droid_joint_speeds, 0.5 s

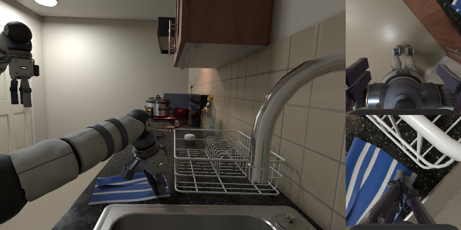R joints 150 64 63 82 -77 -73 19, 529 -406 933, 43 10 -90, -4 -99 -13, 0. L joints 169 6 91 66 -37 -115 74, 281 0 1156, 0 0 -100, 0 -100 0, 120. Torso joints 379. Camera 156 -798 1221, 72 68 -13, 69 -73 3

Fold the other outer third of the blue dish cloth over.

[0.04, -0.29, -0.03, -0.10, -0.18, -0.23, 0.73, 1.00, 0.00, 0.00, 0.00, 0.00, 0.00, 0.00, 0.00, 0.00, 0.000]
